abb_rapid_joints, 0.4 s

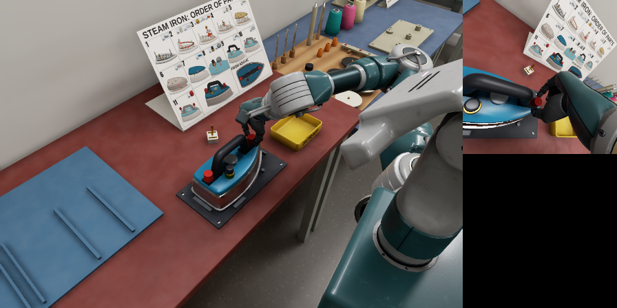R joints 101 75 -87 139 -116 96 -95, 421 -246 105, 1 -2 -100, 91 -42 1, 13, tips 15 27 125, 15 66 125, 6 44 74, -10 40 66, -21 39 59. Torso joints 554. Base. Camera 113 308 707, 38 -57 -72, -83 -56 0
MoveAbsJ [101.3,74.7,-86.8,139.1,-115.6,96.3,-94.9], vmax, fine, tool0;
g_MoveTo 13.1;
Set_thumb [15.1,26.9,124.9];
Set_index [15.3,66.3,125.4];
Set_middle [6.3,43.7,73.8];
Set_ring [-9.7,40.0,65.7];
Set_little [-21.0,38.8,59.4];
Set_torso [554.2];
Set_base [0.0,0.0,0.0];

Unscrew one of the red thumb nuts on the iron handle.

MoveAbsJ [100.3,65.1,-86.8,136.1,-113.6,112.8,-70.0], vmax, fine, tool0;
g_MoveTo 12.9;
Set_thumb [14.9,27.1,124.9];
Set_index [15.2,65.9,125.3];
Set_middle [6.2,43.9,73.9];
Set_ring [-9.7,40.0,65.9];
Set_little [-20.9,38.8,59.4];
Set_base [-0.1,0.0,0.0];
